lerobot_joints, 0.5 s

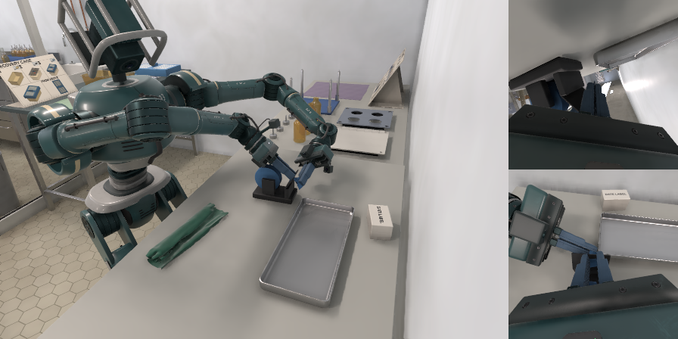R joints 107 -18 -110 85 55 -67 -97, 471 213 969, 73 24 -64, 48 -85 23, 15. L joints 90 64 -110 84 -10 58 45, 498 230 945, 12 -93 -35, 86 -8 50, 2. Torso joints 357. Base. Camera 933 -485 1440, -57 67 -48, 77 63 -5
{"right_j1.pos": 106.9, "right_j2.pos": -17.8, "right_j3.pos": -109.7, "right_j4.pos": 84.8, "right_j5.pos": 55.1, "right_j6.pos": -66.9, "right_j7.pos": -97.0, "right_grip.pos": 13, "left_j1.pos": 89.5, "left_j2.pos": 64.2, "left_j3.pos": -110.2, "left_j4.pos": 84.3, "left_j5.pos": -10.3, "left_j6.pos": 58.3, "left_j7.pos": 45.4, "left_grip.pos": 1, "t1.pos": 356.6, "forward.pos": 0.0, "left.pos": 0.0, "turn_left.pos": 0.0}

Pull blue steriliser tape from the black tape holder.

{"right_j1.pos": 107.0, "right_j2.pos": -17.6, "right_j3.pos": -109.3, "right_j4.pos": 85.0, "right_j5.pos": 55.6, "right_j6.pos": -67.0, "right_j7.pos": -97.2, "right_grip.pos": 27, "left_j1.pos": 89.5, "left_j2.pos": 64.2, "left_j3.pos": -110.2, "left_j4.pos": 84.2, "left_j5.pos": -10.3, "left_j6.pos": 58.4, "left_j7.pos": 45.4, "left_grip.pos": 3, "t1.pos": 356.6, "forward.pos": 0.0, "left.pos": 0.0, "turn_left.pos": 0.0}
